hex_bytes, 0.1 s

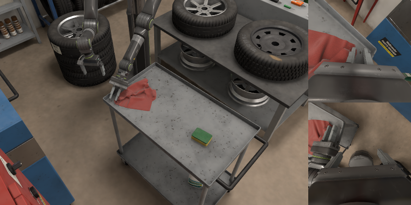R -389 1079 1181, 8 100 -4, -97 9 21, 110. L -279 1192 1079, -38 63 -68, -92 -33 21, 24. Camera 2001, -2 76 66, 100 3 0

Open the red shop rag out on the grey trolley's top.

8047FE80380080080000080C7F67F28137ED7E9C69
